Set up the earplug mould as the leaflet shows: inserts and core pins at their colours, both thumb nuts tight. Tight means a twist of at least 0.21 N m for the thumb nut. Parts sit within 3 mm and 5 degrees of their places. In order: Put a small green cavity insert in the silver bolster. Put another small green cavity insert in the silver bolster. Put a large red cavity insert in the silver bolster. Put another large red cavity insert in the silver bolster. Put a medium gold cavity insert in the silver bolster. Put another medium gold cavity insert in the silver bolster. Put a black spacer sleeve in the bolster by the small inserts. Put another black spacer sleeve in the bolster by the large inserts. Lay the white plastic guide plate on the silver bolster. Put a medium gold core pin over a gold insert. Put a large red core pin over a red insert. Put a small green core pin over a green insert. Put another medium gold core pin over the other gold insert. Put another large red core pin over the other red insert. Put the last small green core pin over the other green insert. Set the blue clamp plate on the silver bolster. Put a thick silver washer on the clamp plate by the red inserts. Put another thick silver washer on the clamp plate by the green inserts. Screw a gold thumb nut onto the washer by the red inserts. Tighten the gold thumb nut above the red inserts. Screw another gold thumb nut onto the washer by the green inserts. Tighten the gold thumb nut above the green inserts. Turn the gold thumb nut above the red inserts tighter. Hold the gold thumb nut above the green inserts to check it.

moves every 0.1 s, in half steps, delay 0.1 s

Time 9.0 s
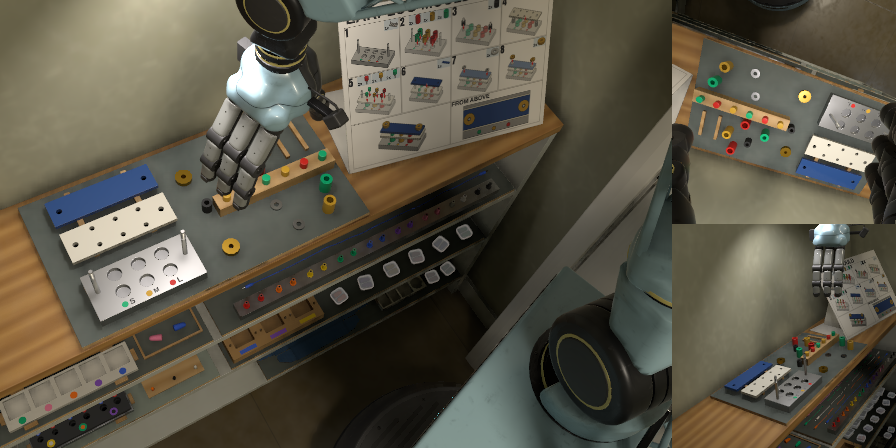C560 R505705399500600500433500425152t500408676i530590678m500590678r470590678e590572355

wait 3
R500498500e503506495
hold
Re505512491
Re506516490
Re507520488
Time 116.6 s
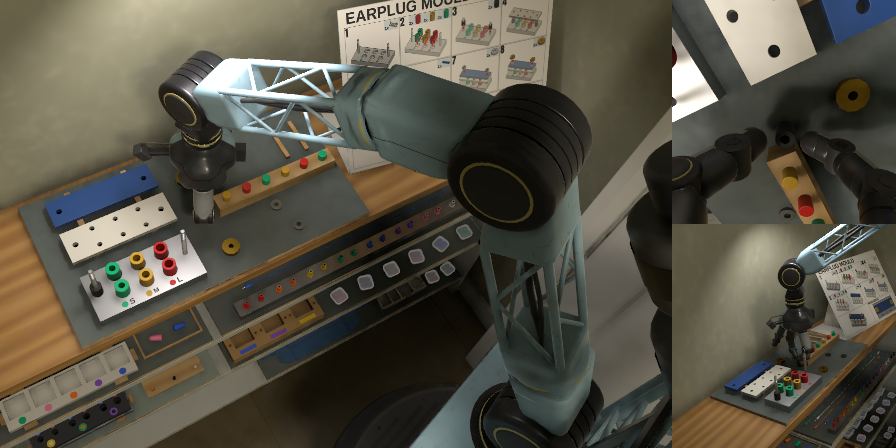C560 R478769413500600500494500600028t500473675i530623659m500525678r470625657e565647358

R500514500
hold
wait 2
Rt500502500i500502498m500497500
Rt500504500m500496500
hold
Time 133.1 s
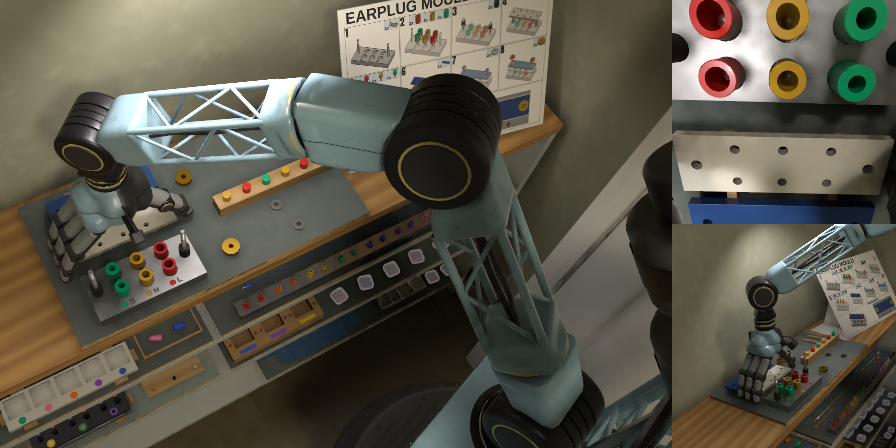C560 R446772395500600500413500450152t500394668i530602671m500600672r470601672e550659371

Rt500504503i500495503m500497502r500502499
Rt500502501i500499500m500499500r500499500
Rt500510505i500495502m500494503r500495502
Rt500518508i500492503m500490504r500490504
Rt500520509i500491504m500488505r500489505
Rt500520508i500492503m500487505r500488505
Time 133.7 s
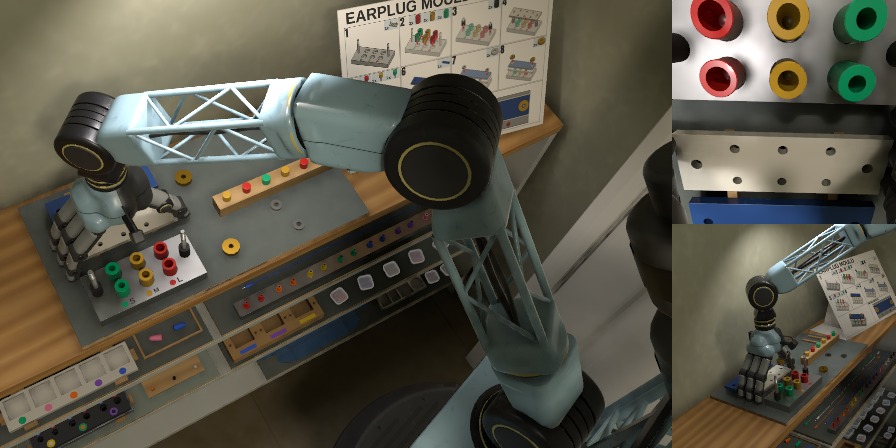C560 R447772395501600500413500450152t500399670i530593675m500599673r470600672e550659371

Rt500521509i500493503m500485506r500486506
Rt500519508i500496502r500487506
Rt500517508i500498501
Rt500516507i500501500m500486506
R500500500t500515507m500487506r500488506
R502498501t500513506i500502499m500488505r500490505
R502492501t500511505i500502499m500489505
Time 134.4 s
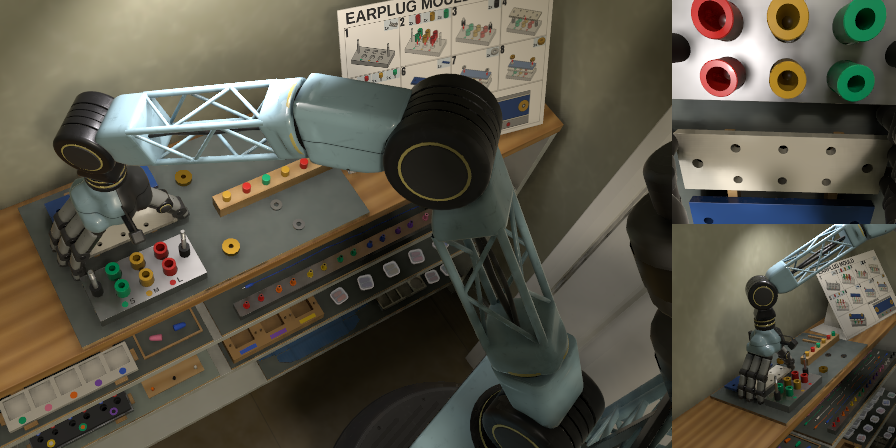C560 R447771395501600500413501450152t500399671i530588678m500599673r470600673e550659370

R500488500t500509505i500503499m500491504r500492504
R500486500t500508504i500503499m500492504r500493503
R499484502t500507504i500503499
R499482502t500505503i500503499m500494503r500495502
R500484500t500504502i500504499m500495503r500497502
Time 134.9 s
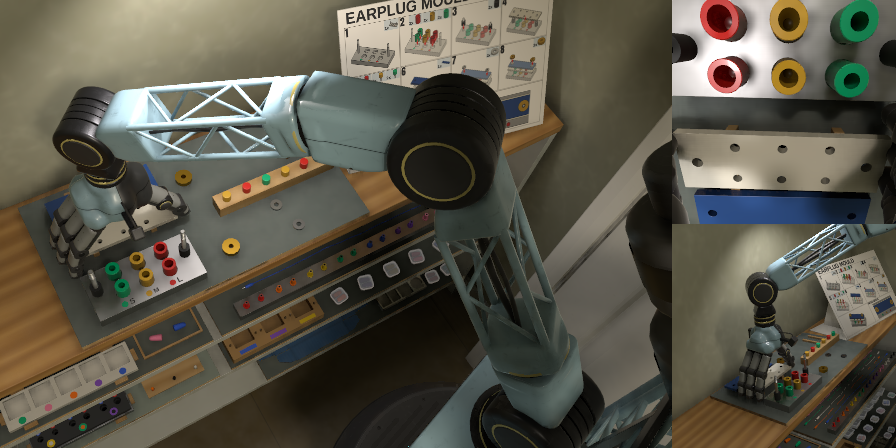C560 R447768395500600500413500450152t500398670i530591677m500598674r470599673e551658370

R501490498t500503502i500504499m500496502r500498501
Rt500503501i500503498m500497501
Ri500501499m500496502
hold
R500498500t500505502i500499500m500495502r500497501
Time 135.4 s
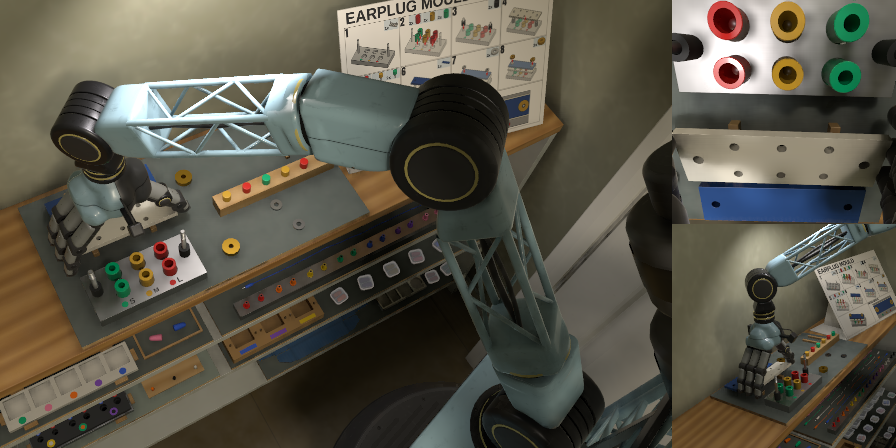C560 R447766395501600500413500450152t500398670i530595675m500597674r470598674e552658370

R502490501t500511505i500496502m500495502r500495502
R503480499502500501500t500517507i500492503m500492502r500492503
R502468497t500497499i500502499m500503499r500501500
R501460494502500501500t500493497m500504498r500503499e515488495
R502456497502500501500t500491497m500506498
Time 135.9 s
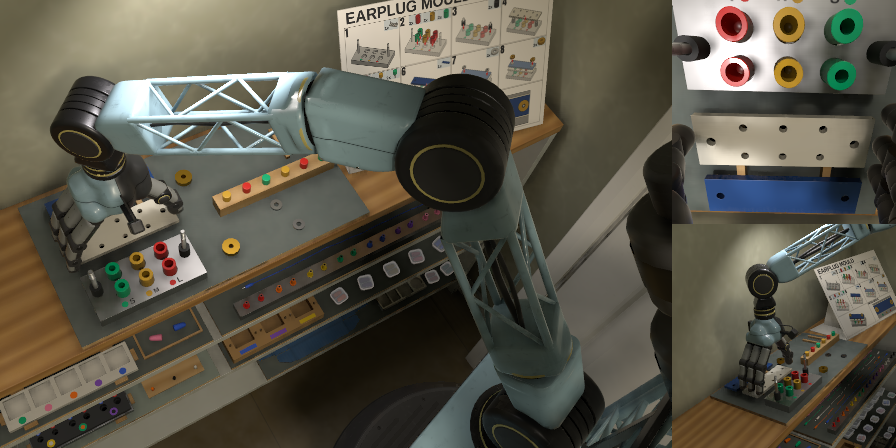C560 R447761395500600501413500450152t500407675i530592676m500592676r470593676e554656368

R505458496502500501500t500497499i500503499m500503499r500502499
R507464485502498501500
R512468477
R517470473
R517472473
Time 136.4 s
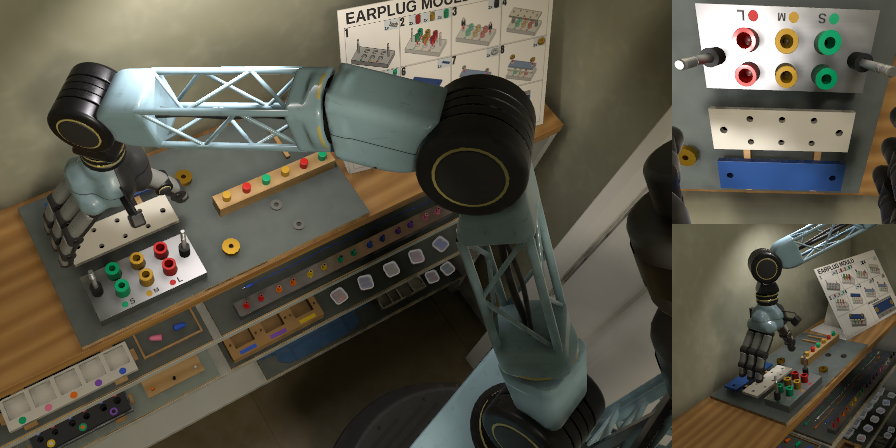C560 R449751391499600502414500449152t500401672i530597674m500597675r470596675e559651364

R518480471
R517488468
R519496465
R522500464
R522502464
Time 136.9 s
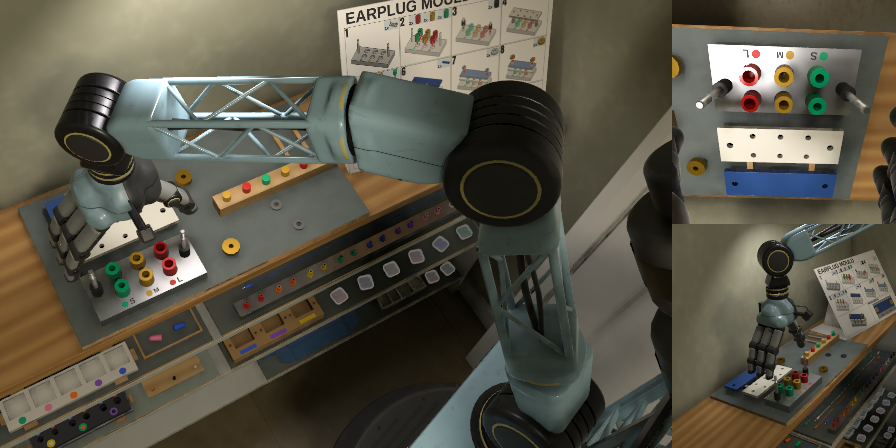C560 R454748383499600502414500449152t500401672i530597675m500597675r470596675e564647358

R521502466
R517506473
R512508481
R507510488
R504506493
